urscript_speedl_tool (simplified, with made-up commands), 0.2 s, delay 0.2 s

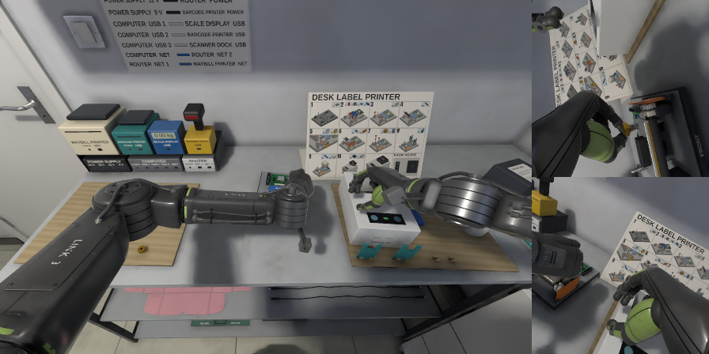R 228 409 356, -26 94 23, -8 -26 96, 29, tips 15 25 125, 23 69 125, 6 69 125, -10 40 66, -22 39 59. L 60 472 445, -41 61 67, -85 0 -52, 0, tips 11 -42 121, 17 -53 123, 7 -43 66, -10 -42 59, -21 -40 54. Base. Head 0 43. Camera 1381, 0 69 72, 100 0 0

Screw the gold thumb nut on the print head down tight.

right: speedl(in_tool([-0.001, 0.001, 0.001, 0.00, 0.00, 0.00]), a=5)
right: rq_move(177)
right: set_thumb([0.000, 0.000, 0.000])
right: set_index([0.000, 0.000, 0.000])
right: set_middle([0.000, 0.000, 0.000])
right: set_ring([0.000, 0.000, 0.000])
right: set_little([0.000, 0.000, 0.000])
left: speedl(in_tool([0.000, -0.001, 0.002, 0.00, 0.00, 0.00]), a=5)
left: rq_move(212)
left: set_thumb([-0.001, 0.003, -0.002])
left: set_index([0.000, 0.000, 0.000])
left: set_middle([0.000, 0.000, 0.000])
left: set_ring([0.001, -0.001, 0.012])
left: set_little([0.000, 0.000, 0.000])
set_base([0.000, 0.000, 0.00])
set_head([0.00, 0.00])
